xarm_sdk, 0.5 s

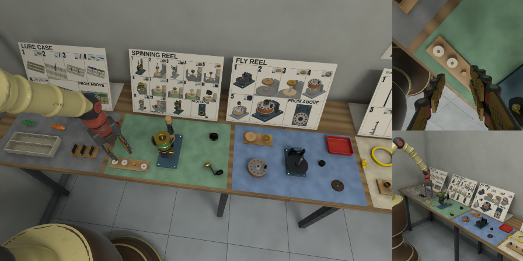R 430 -227 103, -5 -8 -100, 52 -85 5, 44. Base. Camera -58 -470 932, 54 -7 -84, -17 -99 -2
arm.set_servo_cartesian([430.4, -226.9, 103.5, 177.4, 4.8, 31.0])
arm.set_gripper_position(282)
base.move(0.0, 0.0, 0.0)

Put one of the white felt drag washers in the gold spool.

arm.set_servo_cartesian([430.3, -217.9, 75.4, 179.7, -0.1, 33.4])
